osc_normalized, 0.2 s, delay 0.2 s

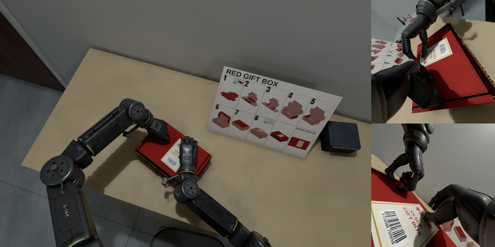R 519 110 97, 63 11 -77, 75 13 64, 14, tips 14 26 104, 18 53 105, 3 53 105, -10 54 102, -23 55 92. L 532 219 75, 1 8 -100, 10 99 8, 10, tips 14 -23 91, 14 -56 92, 5 -36 62, -9 -34 56, -18 -33 50. Base. Camera 220 43 1027, 38 8 -92, 21 -98 0

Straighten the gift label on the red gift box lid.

[0.000, 0.001, 0.059, 0.000, 0.000, 0.000, 0.47, 0.000, 0.000, 0.000, 0.000, 0.000, 0.000, 0.000, 0.000, 0.000, 0.000, 0.000, 0.000, 0.000, 0.000, 0.000, 0.003, 0.003, 0.069, 0.000, 0.000, 0.000, 0.62, 0.000, 0.000, 0.000, 0.000, 0.000, 0.000, 0.000, 0.000, 0.000, 0.000, 0.000, 0.000, 0.000, 0.000, 0.000, 0.000, 0.000, 0.000]
